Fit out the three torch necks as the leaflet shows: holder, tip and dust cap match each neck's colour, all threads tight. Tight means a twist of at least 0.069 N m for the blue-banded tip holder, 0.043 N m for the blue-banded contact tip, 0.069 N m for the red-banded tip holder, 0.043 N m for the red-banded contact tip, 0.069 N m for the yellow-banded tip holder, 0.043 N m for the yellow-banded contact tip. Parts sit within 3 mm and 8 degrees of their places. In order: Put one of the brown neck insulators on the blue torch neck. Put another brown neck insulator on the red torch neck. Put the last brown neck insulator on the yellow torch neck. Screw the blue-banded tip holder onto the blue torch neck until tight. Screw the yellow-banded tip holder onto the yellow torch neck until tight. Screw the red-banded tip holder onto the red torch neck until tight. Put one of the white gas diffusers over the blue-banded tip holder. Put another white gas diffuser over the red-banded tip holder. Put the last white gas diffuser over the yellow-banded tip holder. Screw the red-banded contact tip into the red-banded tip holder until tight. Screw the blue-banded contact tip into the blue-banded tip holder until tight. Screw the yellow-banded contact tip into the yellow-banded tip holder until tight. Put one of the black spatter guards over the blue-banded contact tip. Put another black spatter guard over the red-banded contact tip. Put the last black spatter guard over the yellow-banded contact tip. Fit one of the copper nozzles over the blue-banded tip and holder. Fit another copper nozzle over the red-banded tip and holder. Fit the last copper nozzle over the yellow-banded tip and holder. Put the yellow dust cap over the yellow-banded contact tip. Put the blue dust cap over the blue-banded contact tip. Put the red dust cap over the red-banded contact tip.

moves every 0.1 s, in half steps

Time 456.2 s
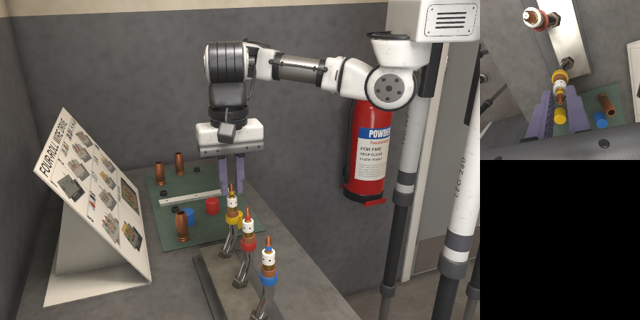C522 R492581409500600501402500479016e498535498

R500500500500388500500e500502500
R500500500500390500500e503484501
R500500500500390500500
R500500500499390498500
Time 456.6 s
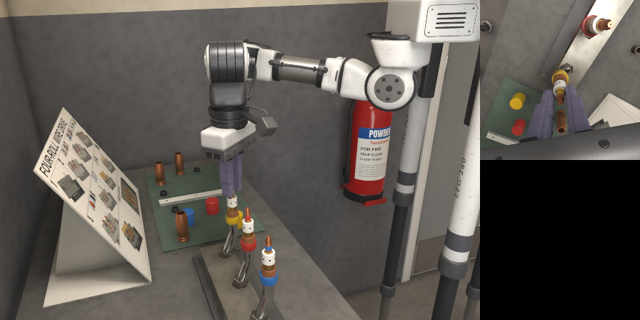C522 R492581409500600501459501409016e498535498

R500500500500390500500e499506498
R500500500500388500500e503482501
R502500499500388500500
R500500500500390500500
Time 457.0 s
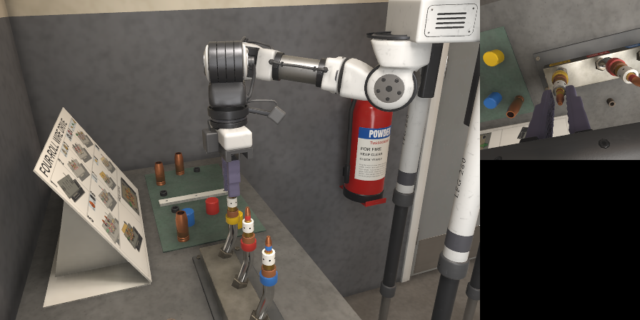C522 R492581409500600500540500409016e499535498

R500502500500390500500
R500500500500390500500
R500500500500396500500
R500500500501436502500
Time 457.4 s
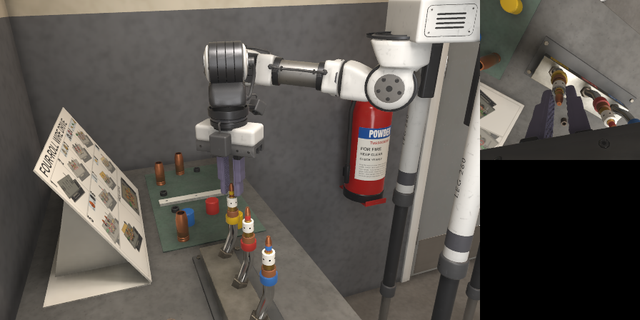C522 R492581409501600500594499466016e498539498

R500500500501478502500
hold
R498500501500500500493
hold
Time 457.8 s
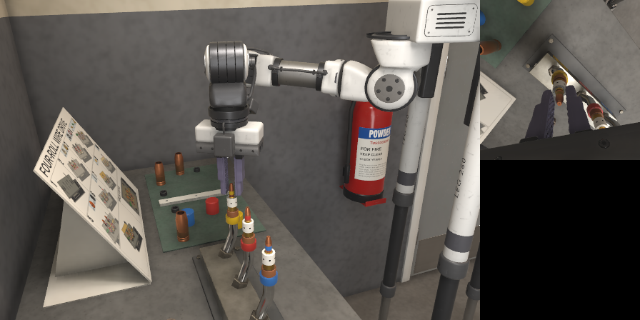C522 R492581409500600501597500476016e498539498

hold
hold
hold
R502500499500500500497
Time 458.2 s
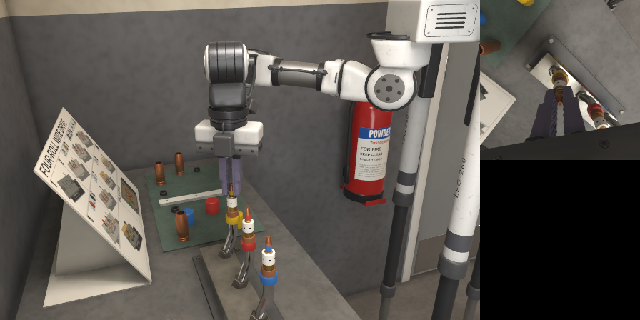C522 R492581409500600501597500476009e498539498

hold
R500500500500500500497
R500500500500500500497
R500500500500500500497
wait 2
R502500499500546500500
R502500499500592500500
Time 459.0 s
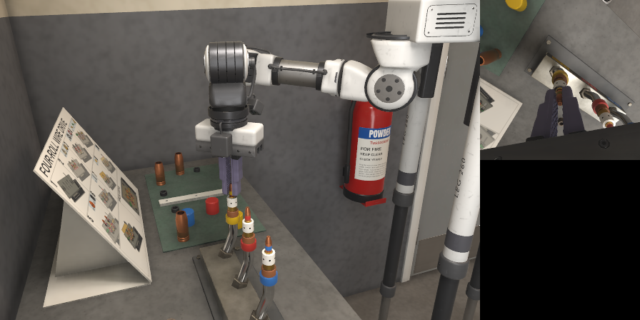C522 R492581409500600501589500454008e498538498

R500500500500610500497
R500500500500610500500
R500500500500610500500
R500500500500610500500
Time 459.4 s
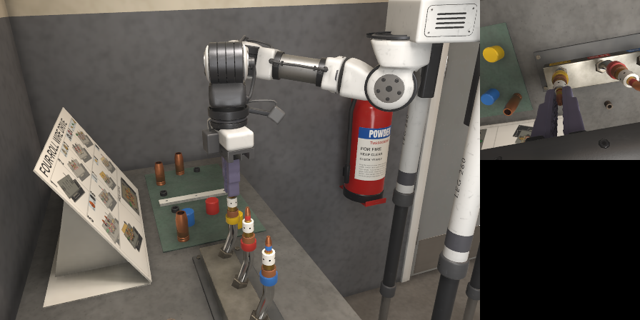C522 R492581409500600501526501404008e499534498

R500500500500610500500
R500500500500612500500
R500500500500612500500
R500500500500610500500
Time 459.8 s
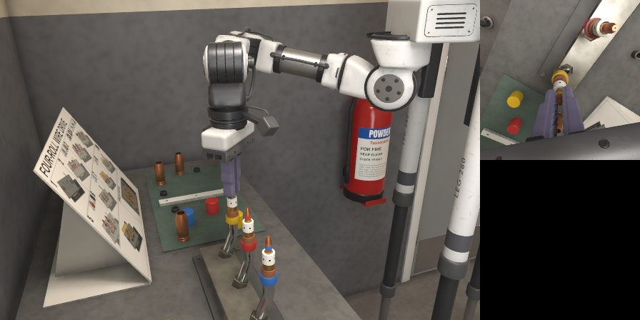C522 R492581409500600501446501416008e500529499

R500500500500610500500
R500500500500610500500
R500500500500610500500
R500500500500610500500
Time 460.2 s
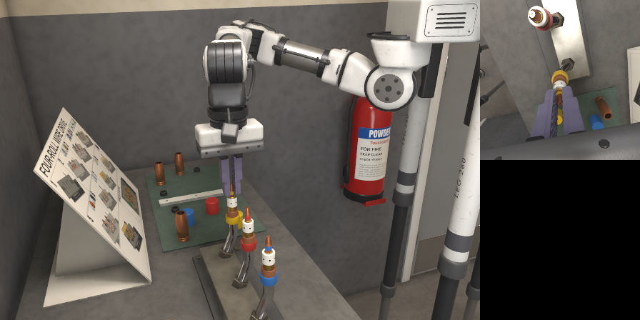C522 R492581409501600501404501472008e501523499

R500500500500612500500
R501500502500612500500
R501500502500610500500
R501500502502610499500e505480496
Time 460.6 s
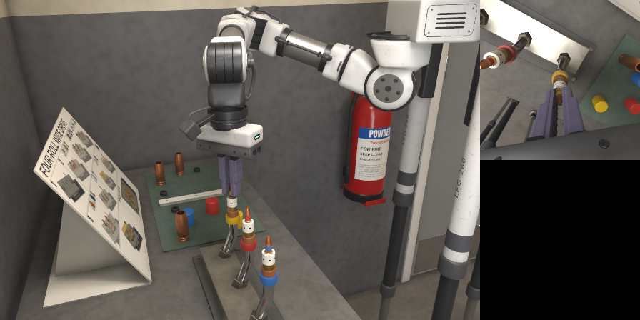C522 R491581409500600500415500553008e503516499

R500500500502610499500e496506497
R502500499502610499500
R502500499500610500500e498508501
R502500499500610500500e498506501
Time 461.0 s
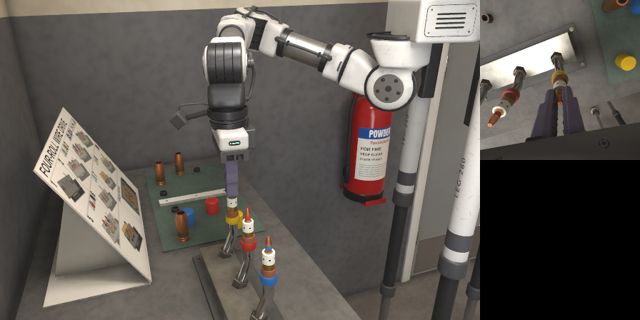C522 R491581409500600501491499600008e503516498

R500500500500610500500e500498500
R502500499500612500500e497504499
R502500499500612500500
R502500499500610500500e507478497
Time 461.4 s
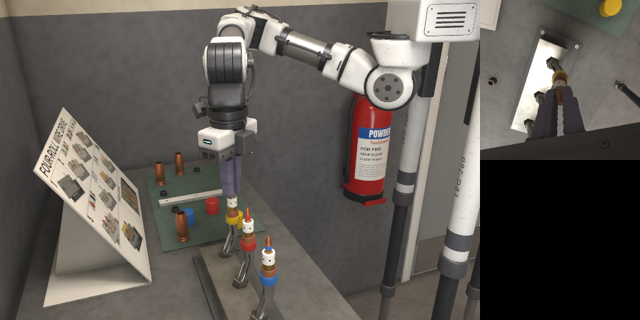C522 R491581409500600501568499573008e503515498

R502500499500610500500
R502500499500602500510
R502500499502564499508
R500500500502524499500
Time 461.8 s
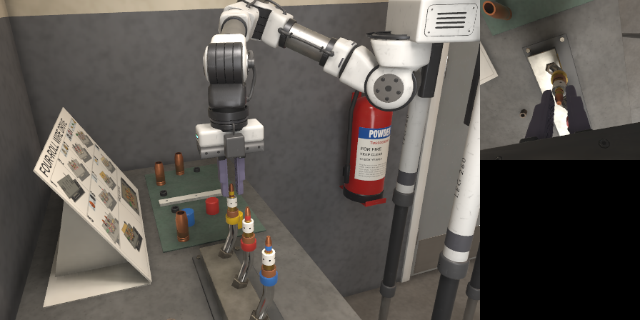C522 R492581408500600501597499523018e505509497

R498500501500504500500
hold
hold
hold
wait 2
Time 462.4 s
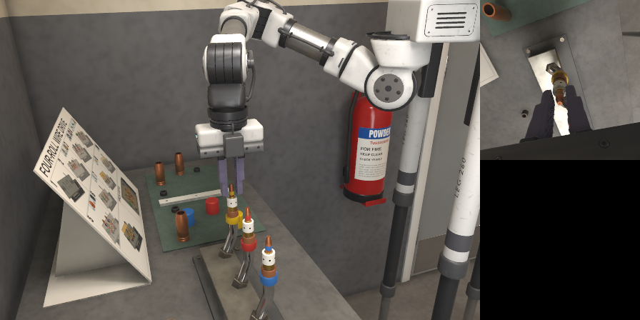C522 R492581409500600501598499522016e505509497

R500500500500454500500
R500500500500408500500
R500500500500390500500e485542507
R500500500500390500500
